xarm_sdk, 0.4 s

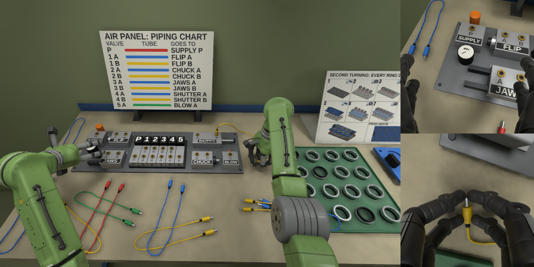R 572 -226 15, -2 5 -100, 95 31 0, 0, tips 18 -9 145, 18 8 144, -18 12 146, -18 -12 146. L 540 420 120, 75 15 -64, 20 -98 0, 126, tips 18 74 147, 18 -74 147, -18 -74 147, -18 74 147. Base. Head 0 46. Camera 114 0 643, 70 0 -72, 0 -100 0
right.set_servo_cartesian([571.5, -225.7, 15.3, -179.8, -3.1, 108.3])
right.set_gripper_position(3)
right.move_thumb(18.4, -8.9, 144.8)
right.move_index(18.4, 7.5, 144.1)
right.move_middle(-18.4, 12.1, 145.5)
right.move_ring(-18.4, -12.1, 145.9)
left.set_servo_cartesian([540.1, 419.7, 120.2, -179.7, -49.9, 11.2])
left.set_gripper_position(850)
left.move_thumb(18.4, 73.9, 146.6)
left.move_index(18.4, -74.0, 146.6)
left.move_middle(-18.4, -74.0, 146.6)
left.move_ring(-18.4, 74.0, 146.6)
base.move(0.0, 0.0, 0.0)
head.move(0.0, 45.7)

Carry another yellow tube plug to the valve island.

right.set_servo_cartesian([571.5, -225.3, 21.7, -180.0, -3.8, 107.1])
right.move_thumb(18.4, -8.6, 144.7)
right.move_index(18.4, 7.1, 143.8)
right.move_middle(-18.4, 7.2, 143.5)
right.move_ring(-18.4, -7.3, 143.6)
left.set_servo_cartesian([539.9, 419.8, 120.3, -179.7, -49.8, 11.2])
left.move_thumb(18.4, 74.0, 146.6)
left.move_index(18.4, -74.1, 146.5)
left.move_middle(-18.4, -74.1, 146.5)
left.move_ring(-18.4, 74.1, 146.5)
base.move(0.0, -0.1, 0.0)
